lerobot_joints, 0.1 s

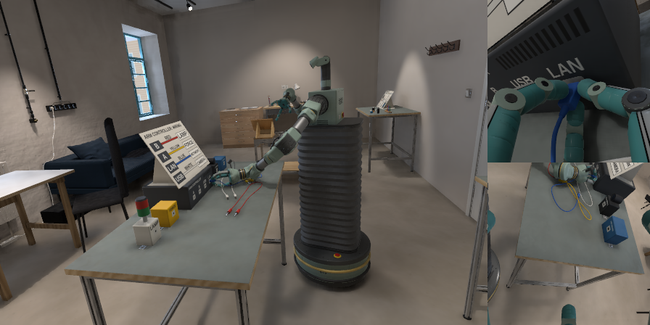R joints 53 43 -22 129 -100 93 -130, 379 -83 340, 3 87 -49, 100 -3 1, 142, tips 0 -82 147, 71 41 147, -71 41 147. L joints 20 66 -58 82 -20 -72 -122, 515 659 49, 76 65 -7, 65 -76 -3, 14, tips 0 19 147, 11 -2 145, -15 0 145. Torso joints 421. Base. Camera -361 1867 546, 47 -84 -27, -88 -46 -9
{"right_j1.pos": 53.2, "right_j2.pos": 43.2, "right_j3.pos": -22.4, "right_j4.pos": 129.2, "right_j5.pos": -100.4, "right_j6.pos": 92.8, "right_j7.pos": -130.0, "right_grip.pos": 100, "right_thumb_x.pos": 0.0, "right_thumb_y.pos": -81.8, "right_thumb_z.pos": 146.7, "right_index_x.pos": 70.7, "right_index_y.pos": 40.8, "right_index_z.pos": 146.7, "right_middle_x.pos": -70.7, "right_middle_y.pos": 40.8, "right_middle_z.pos": 146.7, "left_j1.pos": 20.4, "left_j2.pos": 65.5, "left_j3.pos": -57.9, "left_j4.pos": 82.3, "left_j5.pos": -20.4, "left_j6.pos": -72.3, "left_j7.pos": -122.2, "left_grip.pos": 10, "left_thumb_x.pos": 0.0, "left_thumb_y.pos": 18.6, "left_thumb_z.pos": 146.6, "left_index_x.pos": 11.4, "left_index_y.pos": -2.5, "left_index_z.pos": 144.5, "left_middle_x.pos": -14.6, "left_middle_y.pos": 0.0, "left_middle_z.pos": 145.2, "t1.pos": 421.2, "forward.pos": 0.0, "left.pos": 0.0, "turn_left.pos": 0.0}

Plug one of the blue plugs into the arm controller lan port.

{"right_j1.pos": 53.3, "right_j2.pos": 43.1, "right_j3.pos": -22.5, "right_j4.pos": 129.1, "right_j5.pos": -100.5, "right_j6.pos": 92.8, "right_j7.pos": -130.0, "right_grip.pos": 100, "right_thumb_x.pos": 0.0, "right_thumb_y.pos": -81.8, "right_thumb_z.pos": 146.7, "right_index_x.pos": 70.7, "right_index_y.pos": 40.8, "right_index_z.pos": 146.8, "right_middle_x.pos": -70.7, "right_middle_y.pos": 40.8, "right_middle_z.pos": 146.8, "left_j1.pos": 20.5, "left_j2.pos": 65.4, "left_j3.pos": -58.0, "left_j4.pos": 81.6, "left_j5.pos": -20.7, "left_j6.pos": -71.9, "left_j7.pos": -122.1, "left_grip.pos": 26, "left_thumb_x.pos": 0.0, "left_thumb_y.pos": 21.9, "left_thumb_z.pos": 145.5, "left_index_x.pos": 23.5, "left_index_y.pos": -16.6, "left_index_z.pos": 146.4, "left_middle_x.pos": -25.2, "left_middle_y.pos": -15.4, "left_middle_z.pos": 146.4, "t1.pos": 421.2, "forward.pos": 0.2, "left.pos": 0.1, "turn_left.pos": 0.0}
